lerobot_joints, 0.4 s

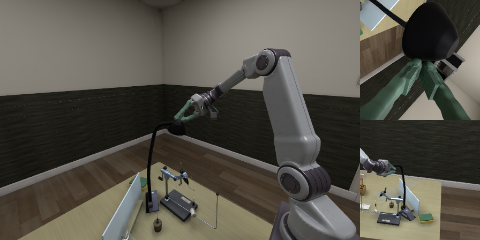R joints 30 22 96 62 75 -41, 451 -44 412, 43 74 -52, 0 57 82, 0. Camera 62 390 592, 63 -72 -30, -75 -66 0
{"j1.pos": 29.7, "j2.pos": 22.2, "j3.pos": 96.4, "j4.pos": 62.3, "j5.pos": 75.5, "j6.pos": -41.4, "grip.pos": 0}

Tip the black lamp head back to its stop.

{"j1.pos": 30.4, "j2.pos": 23.7, "j3.pos": 99.1, "j4.pos": 62.9, "j5.pos": 74.0, "j6.pos": -45.5, "grip.pos": 0}
